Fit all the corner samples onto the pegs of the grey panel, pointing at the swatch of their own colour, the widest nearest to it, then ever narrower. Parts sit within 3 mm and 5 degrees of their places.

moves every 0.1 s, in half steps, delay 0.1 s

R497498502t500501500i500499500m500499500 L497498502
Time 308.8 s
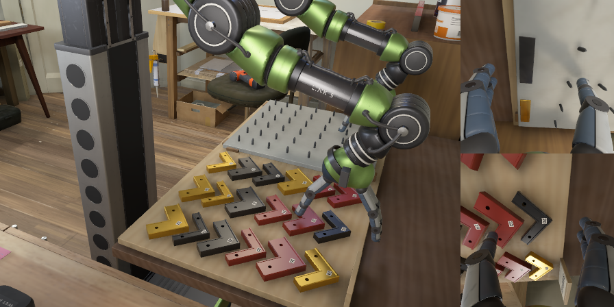C528 R558618404500600500591500459126t500425646i512574647m488574647e499531430 L603618505500600500409500542126t500575645i512426647m488426647e545531531

R507488493498508494500t500509500i500491500m500491500 L502494499498500497500
R524474482497522485500t500512500i500488500m500488500 L510488493493498490500
R539452465499542472500t500511499i500489499m500489499 L519480490488496482500
R549432454499560462500t500510499i500490499m500490499 L524470489482496473500
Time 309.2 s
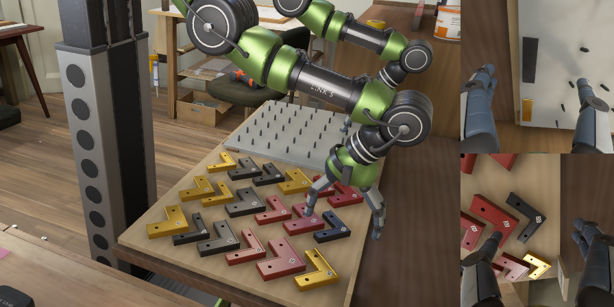C528 R560615402505600499588495453111t500435646i512563647m488563647e499532430 L605617504503600498409504541126t500575645i512426647m488426647e544532531

R544420447504572459500t500511500i500489500m500489500 L519470492484496475500
R531414446510576460500t500505501i500497501m500497501 L509478496
R516430459512562471500t500517501i500487501m500487501
R505458475t500502500i500498500m500498500
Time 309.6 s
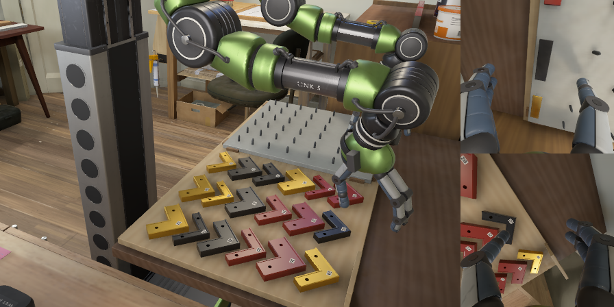C528 R568602393526596495559480422091t500446646i512554647m488554647e491537427 L608613502515598490409518538126t500575645i512426647m488426647e537539535

Rt500514499i500488500m500488500
R500496500501504497500t500497499i500501499m500501499
hold
R497498502
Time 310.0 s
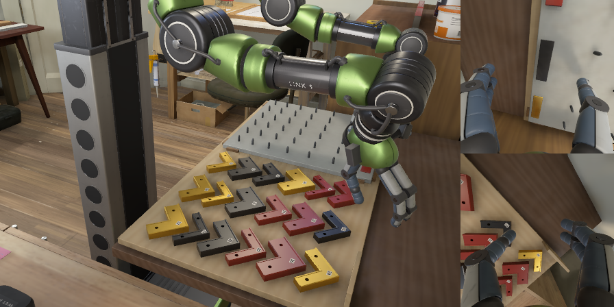C528 R569599391530595494549480415075t500454646i512546647m488546647e488538426 L608613502515598490409518538126t500575645i512426647m488426647e537539535

hold
hold
hold
hold
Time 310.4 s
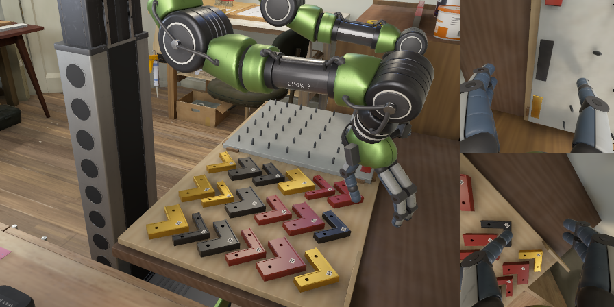C528 R569599391530595494549479415082t500450645i512549646m488549646e487539426 L608613502515598490409518538126t500575645i512426647m488426647e537539535

hold
R497498502
hold
hold
L497498502
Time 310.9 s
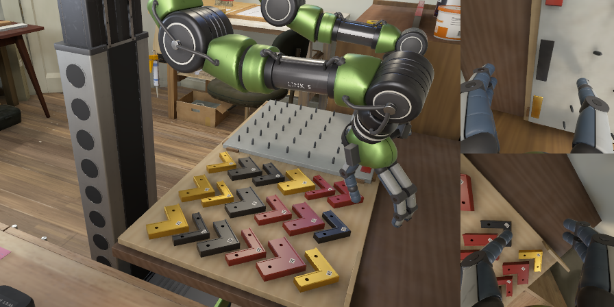C528 R569599391530595494549479415082t500450645i512549646m488549646e487539426 L608613502515598490409518538126t500575645i512426647m488426647e537539535

hold
R499496498502502499500 L503494501498500497500
R502488489507514493500 L521482491493500486500
R505478475514530488500 L538468482487500470500
R500464460523550485500 L542450477483500459500
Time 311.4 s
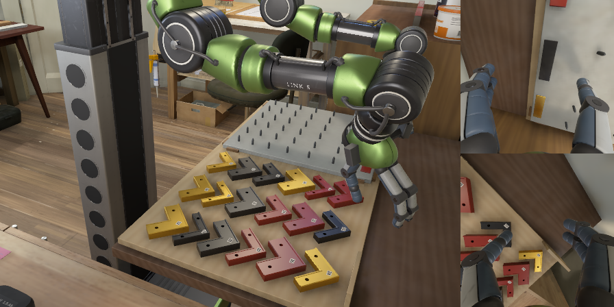C528 R569598390532595495545480413082t500450645i512549646m488549646e487539426 L610611501520597488410523538126t500575645i512426647m488426647e536539536

R488456446530564483500 L533440478479502454500
R468456444529568490500 L507436486480502455500
R450462449524564501500 L480442494482502462500
R433474460516560513500 L447450506486502468500
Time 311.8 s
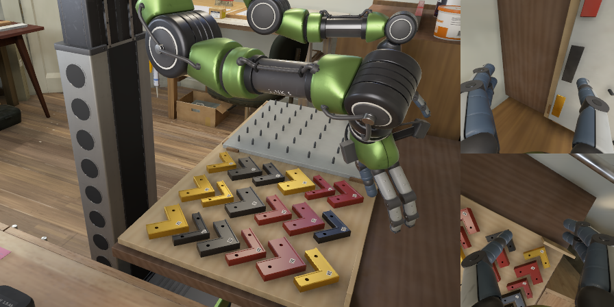C528 R567592381537593497510493401082t500450645i512549646m488549646e482540422 L616602497543587477420549534126t500575645i512426647m488426647e528545539

R423484469508556523500 L421462514488504474500
R415498479503556529500 L396474523491506479500
R407506489499556532500 L376484529492508484500
R394516502498556533500 L358488535494508487500
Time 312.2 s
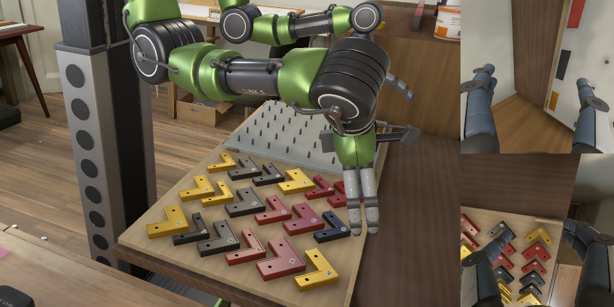C528 R554590376523597492477497403082t500450645i512549646m488549646e476544422 L603595499555578471429562533126t500575645i512426647m488426647e510554546

R381520516499554532500 L349490539495510492500
R370532528500548526500 L343492545497510495500
R362544533504540521500 L343492548499510498500
R355558530509532513500 L344492550501510502500
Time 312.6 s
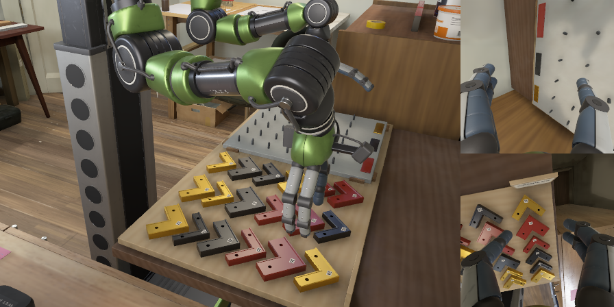C528 R533594378503599488450491414082t500450645i512549646m488549646e466550430 L578593506557574465434567535126t500575645i512426647m488426647e486558557

R351566521512528507500 L348488549502510503500
R353570520516526502500 L349484551503510505500
R361568522515526497500 L351484554504512507500
R388556523513522494500 L353498560508512512500
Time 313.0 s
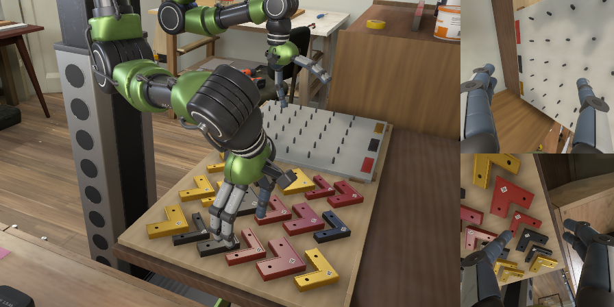C528 R508605382497600495436495423082t500450645i512549646m488549646e451556441 L551591514554576463435565539126t500575645i512426647m488426647e463555571

R418542520508518495500 L357516567509512518500
R453524512 L364538573514510522500
R473512506 L370552576516508525500
R489506502498502501500 L374558578519506526500
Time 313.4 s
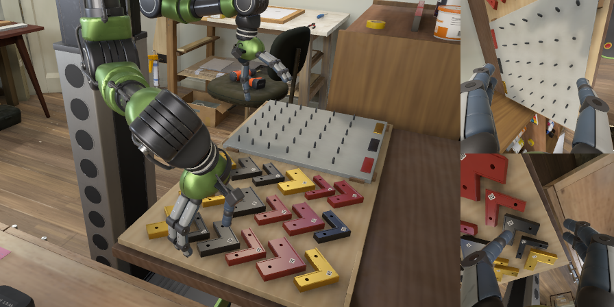C528 R495612385501600501429501430082t500450645i512549646m488549646e443558449 L527595526544583465432556547126t500575645i512426647m488426647e446546584

R496502501 L377558578520506527500
L383558581520506527500
L393556577520504527500
L412548567517504522500
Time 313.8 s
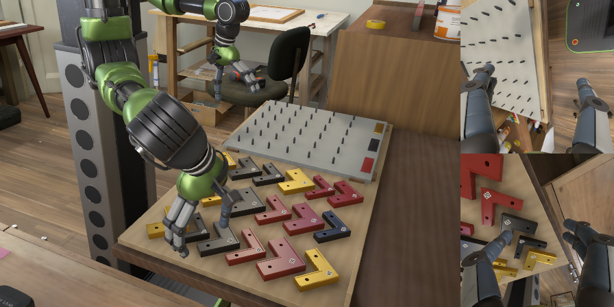C528 R494613385500600500428500430082t500450645i512549646m488549646e443558450 L506605539529592474427539555126t500575645i512426647m488426647e435536594

L433536551514502517500
L460522531
hold
hold
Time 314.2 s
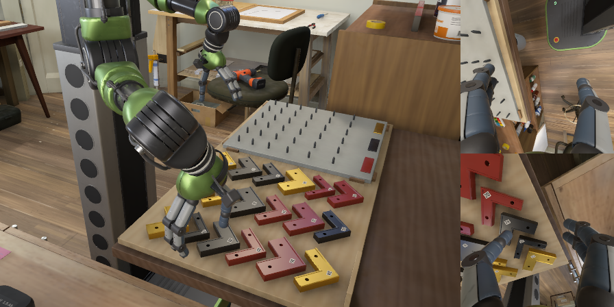C528 R494612385500600500428500430082t500450645i512549646m488549646e443558450 L495611548520596480424528559126t500575645i512426647m488426647e430531597

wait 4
R501500502
hold
hold
hold
B500501500
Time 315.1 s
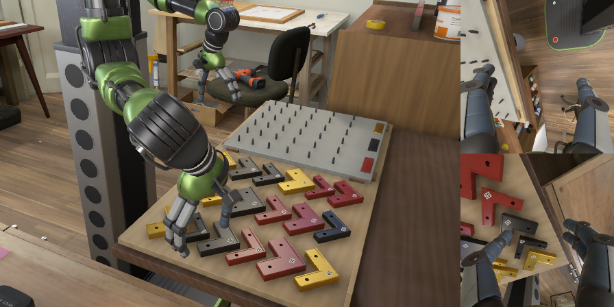C528 R494613385500600500428500430082t500450645i512549646m488549646e443558450 L495611548520596481424528559126t500575645i512426647m488426647e430530597

B497509500
B492522500
L500500507 B488536500
L500502514498500501500 B484547500
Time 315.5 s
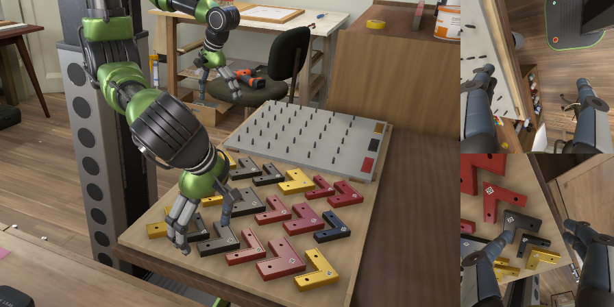C528 R495614390500600501428501430082t500450645i512549646m488549646e443558454 L496611552520596482424527559126t500575645i512426647m488426647e430531601

B481554500
B480557500
B481555501
B483549501
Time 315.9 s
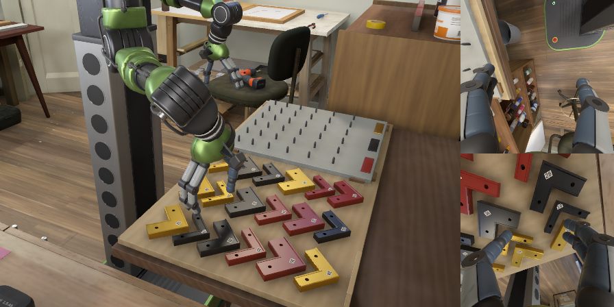C528 R497612417500600499428500430082t500450645i512549646m488549646e445558477 L498611579520596481424527559126t500575645i512426647m488426647e432531623

L500498493 B487539500
B492526500
B496511500
hold
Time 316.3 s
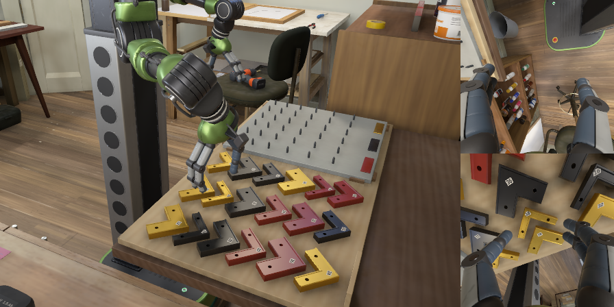C528 R499612432500600499428500430082t500450645i512549646m488549646e447558495 L500611595520596480424528559126t500575645i512426647m488426647e434531642

hold
hold
hold
hold
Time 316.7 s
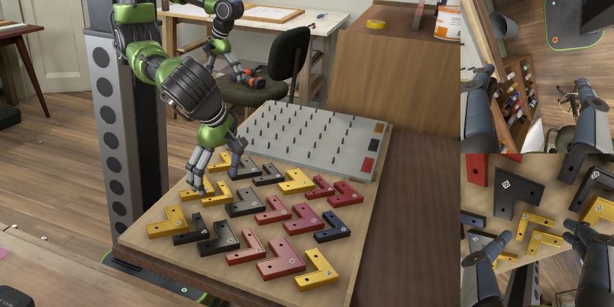C528 R498613430500600500428500430082t500450645i512549646m488549646e447558495 L499611593520596481424527559126t500575645i512426647m488426647e434531642

hold
hold
hold
hold
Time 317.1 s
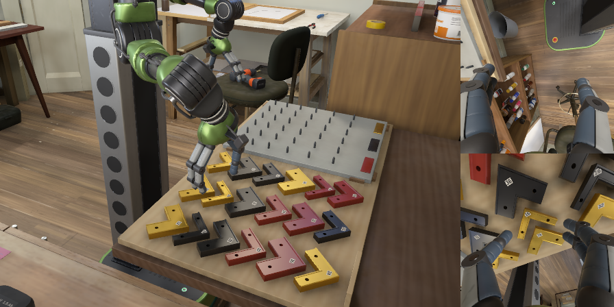C528 R499612431500600500428500430082t500450645i512549646m488549646e447558496 L499611594520596481424527559126t500575645i512426647m488426647e434531642

R501516497
R501532497
R502540499
R500538500
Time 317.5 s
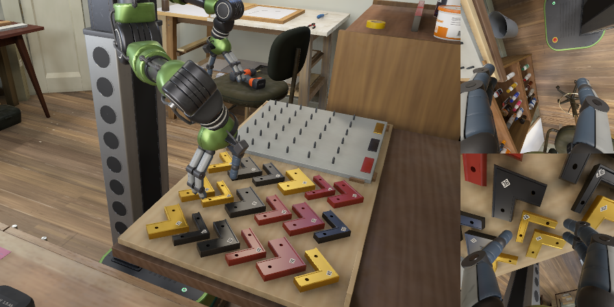C528 R499616431500600500428500430082t500450645i512549646m488549646e447558495 L499611593520596481424527559126t500575645i512426647m488426647e434531642

R499532503
R498528501
R498522501
R500516500
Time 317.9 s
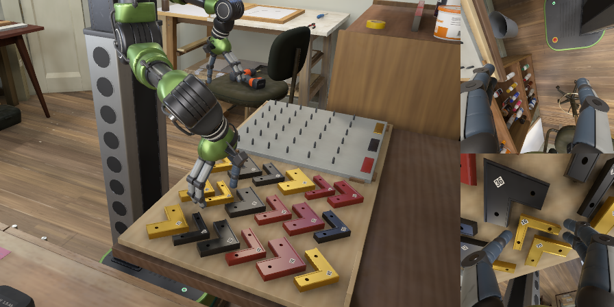C528 R499621431500600500428500430082t500450645i512549646m488549646e447558495 L499611594520596481424527559126t500575645i512426647m488426647e434531642

hold
hold
hold
R498502501t500504500i500495500m500495500
Rt500506500i500494500m500494500
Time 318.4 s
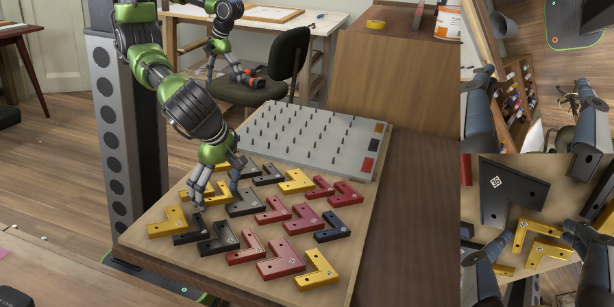C528 R499623431500600500428500430082t500450645i512549646m488549646e447558495 L499611594520596481424527559126t500575645i512426647m488426647e434531642

Rt500504500i500497500m500497500
Rt500508500i500494500m500494500
Rt500507500i500494500m500494500
Rt500507500i500493500m500493500
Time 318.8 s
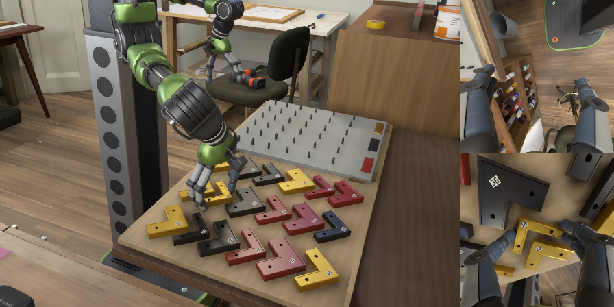C528 R499623431500600500428500430070t500457645i512544646m488544646e447558495 L499611594520596481424527559126t500575645i512426647m488426647e434531642

Rt500506499i500494500m500492500
Rt500506499m500491500
Rt500507499m500491500
R500498500i500496500m500490500
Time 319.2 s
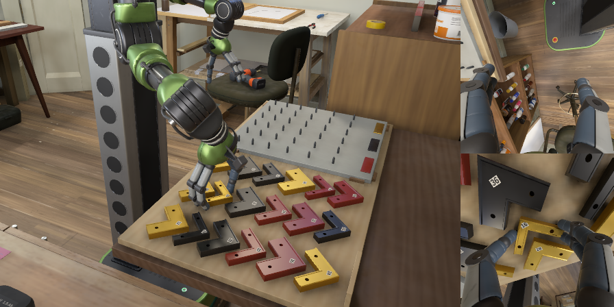C528 R499623431500600500428500430066t500459645i512540646m488544646e447558495 L499611594520596481424527559126t500575645i512426647m488426647e434531642

R501484502
R501466504
R507444522
R515434548
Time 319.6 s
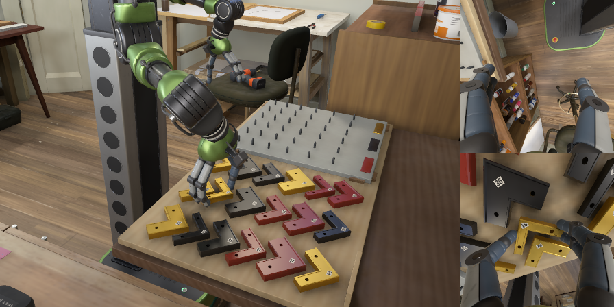C528 R499620431500600500428500430065t500460645i512539647m488543647e447558495 L499611594520596481424527559126t500575645i512426647m488426647e434531642

R526446581500502500500
R535466609
R539488625
R540498631
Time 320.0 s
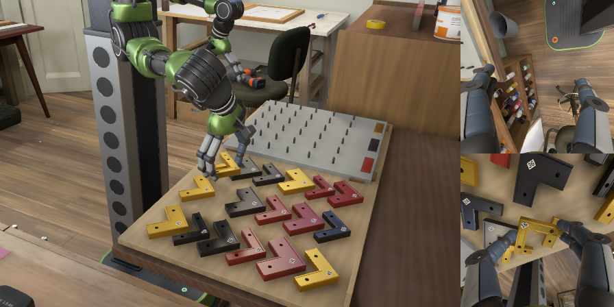C528 R504612445500600499428499431065t500459645i512539647m488543647e444558503 L499611594520596481424527559126t500575645i512426647m488426647e434531642

R541502633502502499500
R543500635
R541498633
R540496631
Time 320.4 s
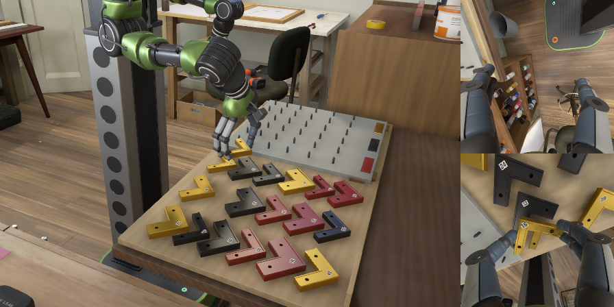C528 R511612467499600499427499431065t500459645i512539647m488543647e435558511 L499611594520596481424527559126t500575645i512426647m488426647e434531642

R541496629
R541496629
R541498629502502499500
R544500629
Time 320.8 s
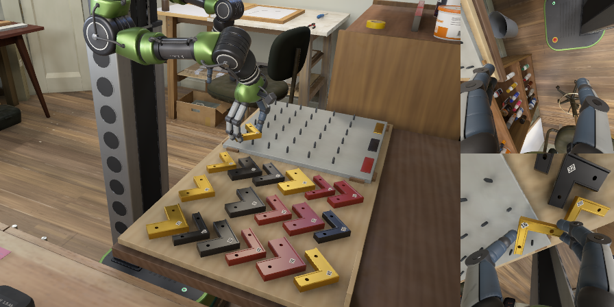C528 R518611489499600499427499431065t500459645i512539647m488543647e426557511 L499611594520596481424527559126t500575645i512426647m488426647e434531642

R545500628
R546500630
R545500631
R545502631503502498500
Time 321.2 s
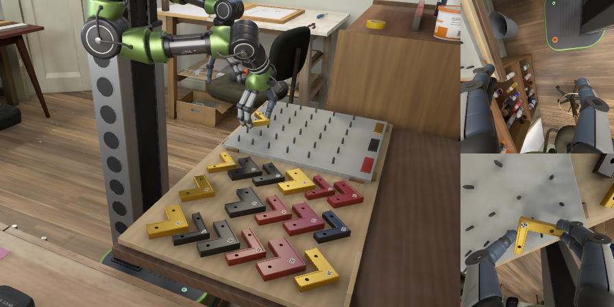C528 R525611511499600499427499432065t500459645i512539647m488543647e426557505 L499611594520596481424527559126t500575645i512426647m488426647e434531642

R543502632
R541502633
R543502635
R541502633
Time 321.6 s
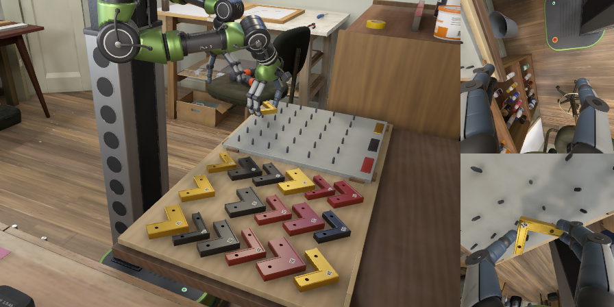C528 R533611533500600500426499433065t500459645i512539647m488543647e434558501 L499611594520596481424527559126t500575645i512426647m488426647e434531642

R538500621502502499500
R533500605
R525506579
R517510551
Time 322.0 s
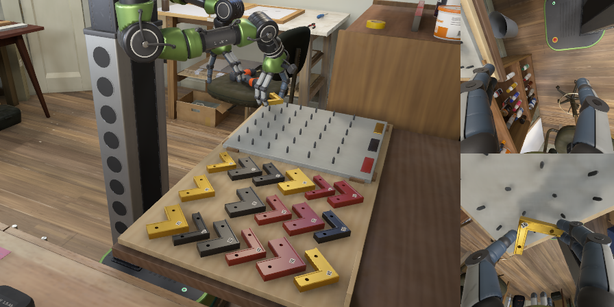C528 R539612553500600500425500433065t500459645i512539647m488543647e446558504 L500611594520596481424527559126t500575645i512426647m488426647e434531642

R509510525
hold
hold
R500498500
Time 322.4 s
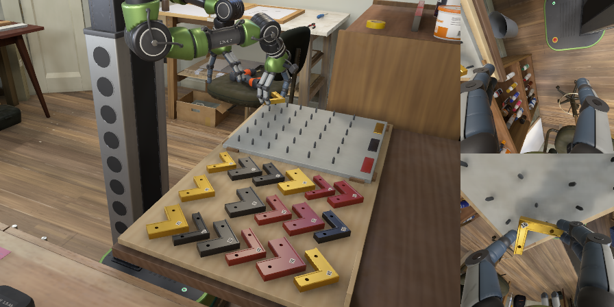C528 R541613558500600500425500433065t500459645i512539647m488543647e451558507 L500611594520596481424527559126t500575645i512426647m488426647e434531642

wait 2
R501502502
R502508506500502500500
R502514506
R501518504
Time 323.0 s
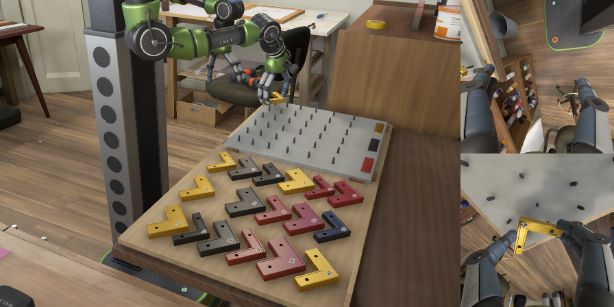C528 R541614559500600500425500434065t500459645i512539647m488543647e451558507 L499611594520596481424527559126t500575645i512426647m488426647e434531642

R498522501
R499526498
R499526498
R499524498
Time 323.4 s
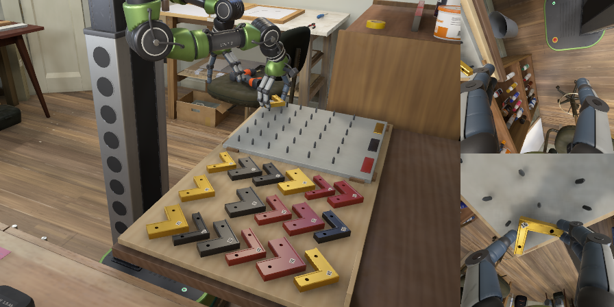C528 R541617559500600500425500434065t500460645i512539647m488543647e452558507 L499611594520596481424527559126t500575645i512426647m488426647e434531642

R499516498
hold
R499504498t500506500i500498500m500491499
hold
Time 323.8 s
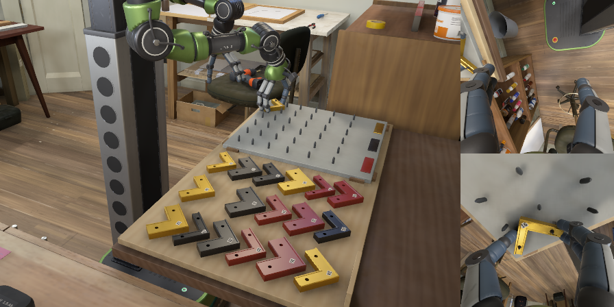C528 R541620559500600500425500434065t500460645i512539647m488543647e452558507 L499611594520596481424527559126t500575645i512426647m488426647e434531642

hold
R499502498t500503500i500499500m500496500
R499500498t500500499i500500501m500500501
R499496498t500499500i500502500m500502500
R499492498t500497500i500503500m500503500
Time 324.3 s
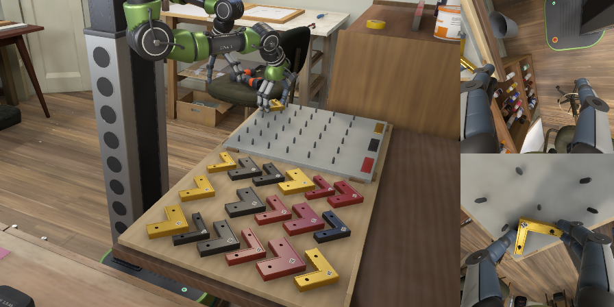C528 R541620559500600500425500434066t500459645i512539646m488544647e452558508 L499611594520596481424527559126t500575645i512426647m488426647e434531642

R497482499t500496500i500504500m500504500
R494472494t500493500i500508500m500505500
R483464470m500503500
R472462439m500499500
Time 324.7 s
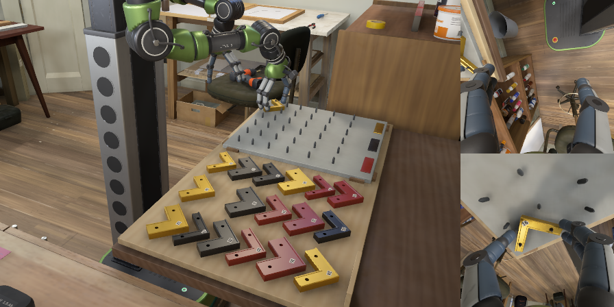C528 R541618559500600500425500434075t500454645i512544647m488548647e451558507 L500611594520596481424527559126t500575645i512426647m488426647e434531642

R459472408500498500500
R449484385m500499500
R442492375
R440494372498498501500
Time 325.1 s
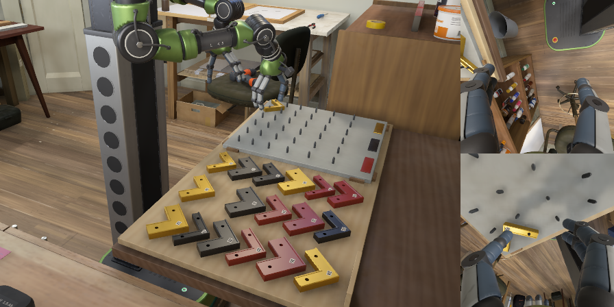C528 R535613546500600500425500433080t500451645i512548647m488548647e442558502 L500611594520596481424527559126t500575645i512426647m488426647e434531642

R440496372498496501500
R441496374
R444498374
R446498373497498499500
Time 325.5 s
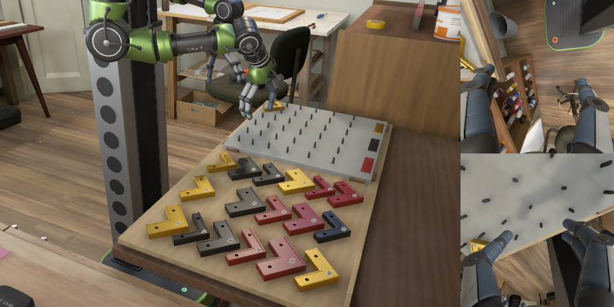C528 R525612524500600501426500432080t500451645i512548647m488548647e427557501 L499611594520596481424527559126t500575645i512426647m488426647e434531642

R447500372
R447500372498496501500
R447502372
R446500373498496501500
